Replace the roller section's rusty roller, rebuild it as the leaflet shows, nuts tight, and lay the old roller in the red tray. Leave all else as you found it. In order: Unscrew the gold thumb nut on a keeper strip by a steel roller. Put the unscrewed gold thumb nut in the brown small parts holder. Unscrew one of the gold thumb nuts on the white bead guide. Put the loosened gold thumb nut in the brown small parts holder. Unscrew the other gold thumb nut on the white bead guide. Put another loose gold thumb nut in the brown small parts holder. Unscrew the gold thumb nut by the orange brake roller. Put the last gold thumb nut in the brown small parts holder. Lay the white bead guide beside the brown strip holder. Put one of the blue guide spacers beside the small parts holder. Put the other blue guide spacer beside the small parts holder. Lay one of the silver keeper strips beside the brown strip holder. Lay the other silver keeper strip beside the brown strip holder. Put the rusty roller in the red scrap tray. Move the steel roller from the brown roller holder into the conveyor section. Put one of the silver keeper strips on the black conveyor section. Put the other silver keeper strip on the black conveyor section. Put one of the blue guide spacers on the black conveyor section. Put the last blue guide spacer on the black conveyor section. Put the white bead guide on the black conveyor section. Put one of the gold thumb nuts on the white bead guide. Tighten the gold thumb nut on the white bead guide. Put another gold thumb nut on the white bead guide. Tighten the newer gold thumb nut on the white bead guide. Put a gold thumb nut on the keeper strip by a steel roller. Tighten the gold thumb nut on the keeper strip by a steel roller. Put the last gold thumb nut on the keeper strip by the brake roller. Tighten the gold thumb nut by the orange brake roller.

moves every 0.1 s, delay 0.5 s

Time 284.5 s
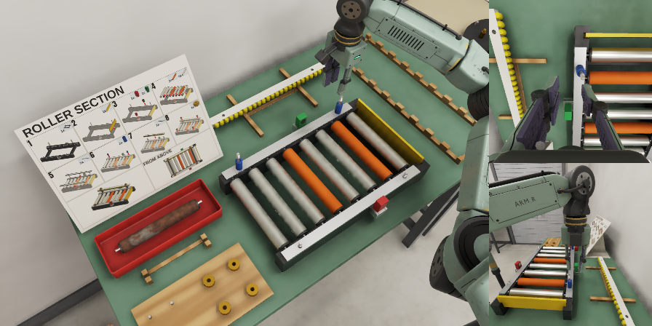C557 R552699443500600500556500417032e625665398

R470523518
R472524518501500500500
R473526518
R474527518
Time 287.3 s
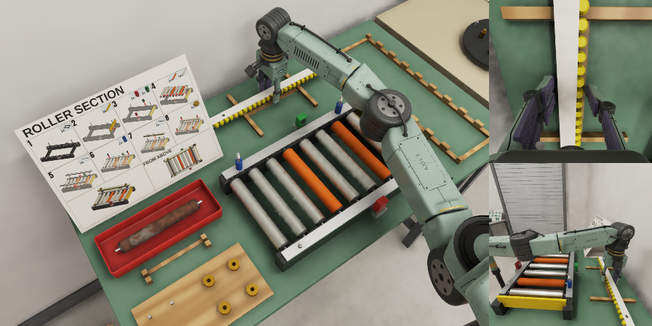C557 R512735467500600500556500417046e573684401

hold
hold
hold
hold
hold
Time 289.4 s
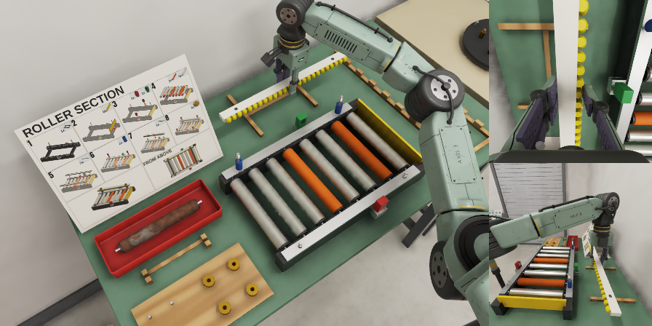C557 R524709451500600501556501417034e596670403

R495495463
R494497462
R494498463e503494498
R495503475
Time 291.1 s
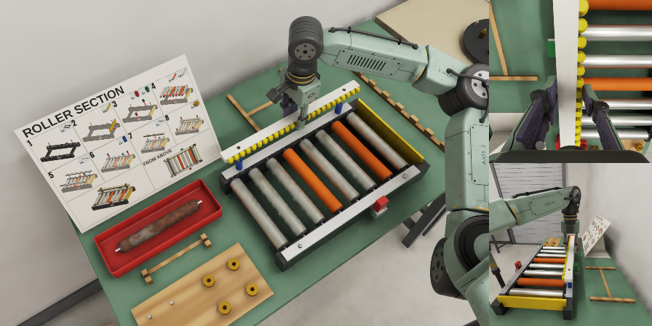C557 R525703415500600500556500417034e612663400

R500505500
R500503500
hold
hold
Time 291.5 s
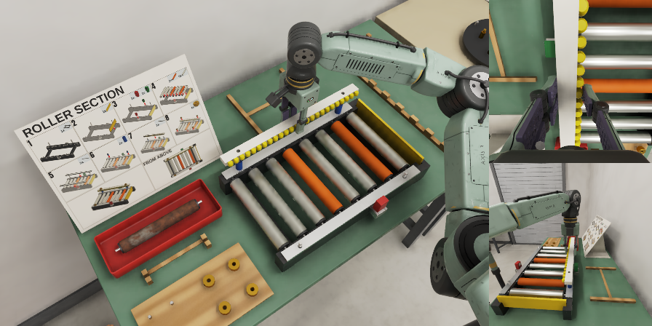C557 R525706415500600500556500417034e612665400

hold
R500501500
R500503500
R500505500
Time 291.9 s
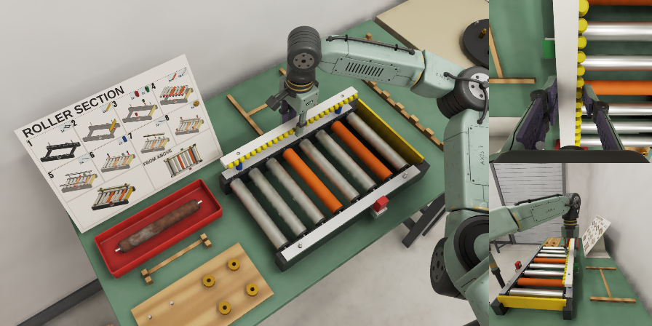C557 R525708415500600500556500417034e612666401

R500506500
R500506500e501499500
R500505500
R500504500
R500503500
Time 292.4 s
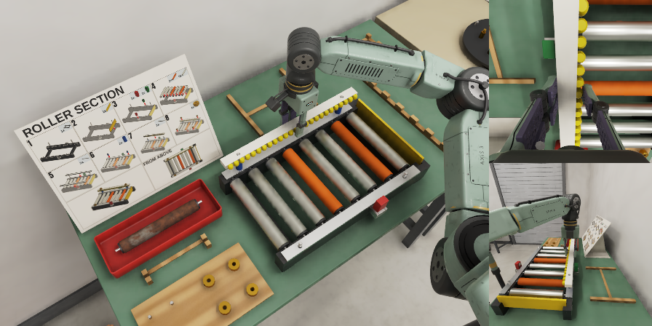C557 R525709415500600500556500417034e612667401

hold
hold
R500501500500500500515
R500501500500500500510
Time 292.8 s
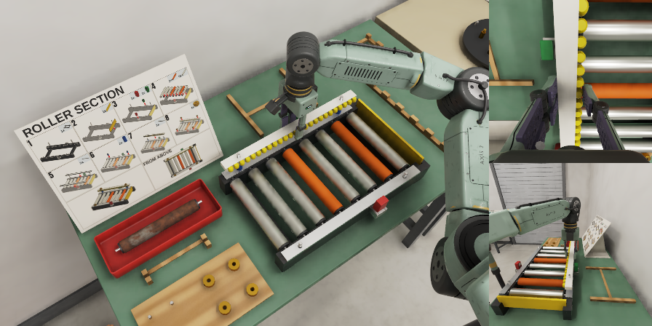C557 R525712415500600500556500417034e613667401

hold
hold
hold
hold
R500494500
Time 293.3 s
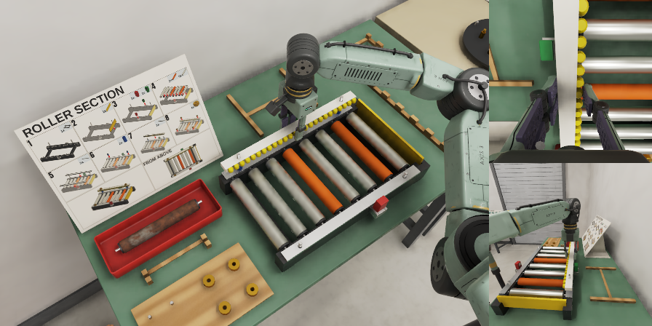C557 R525713415500600500556500417034e613668401

R500484500
R498474496500497500500
R495468490500491500500
R490474479500482500500
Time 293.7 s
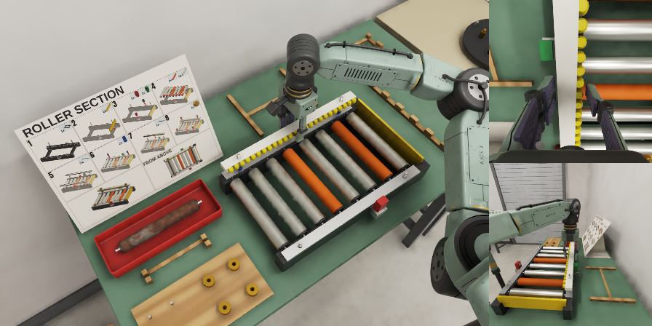C557 R525713415500600500556500417044e613668401

R485486469500472499500e485495499
R482495462500465499500
R481497459500463500500
R482498460500463500500e479503502
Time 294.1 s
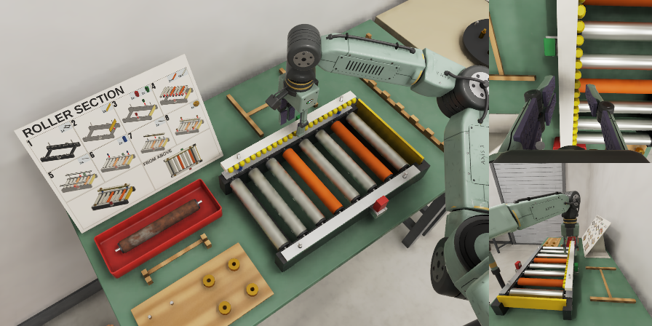C557 R524705414500600500559500419044e612665401

R482499462499464500500
R481501460499464500500
R481504460500463500500e472506500
R482506461500464500494
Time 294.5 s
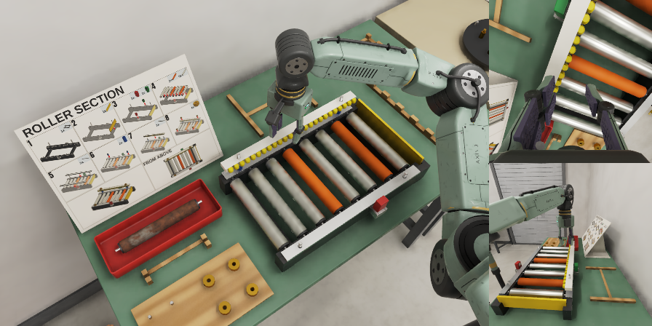C557 R518699400500600501588500453044e605663400

R481507460499463500500e475496495
R481509461499463500500e475493493
R482510462500463500500
R483511462500464500500
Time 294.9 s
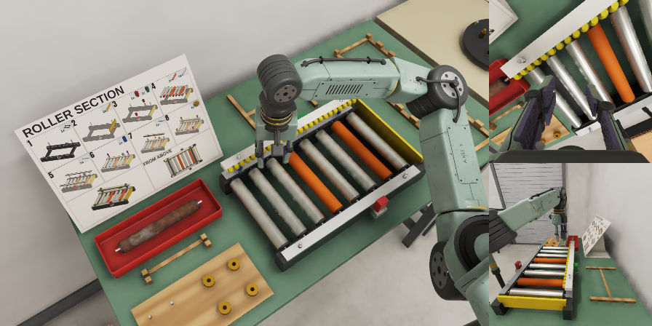C557 R510699382500600500600500507044e595665401

R483511463500465500500e467510494
R483510462499465500500
R482511461499464500500e469502488
R483515463500464500500e474496486
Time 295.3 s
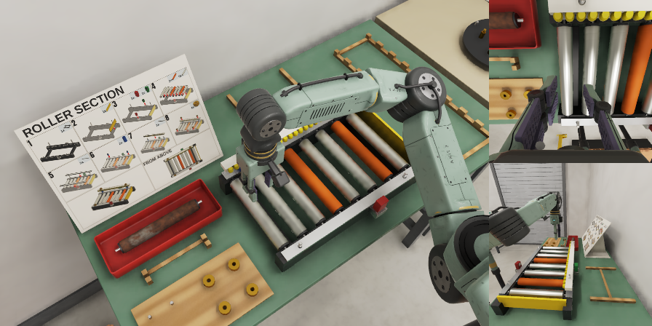C557 R501702365500600501580500560038e583665399

R485520466500463501500
R488528475499466501500e479517494
R493537487499473500500
R498536494500480500500
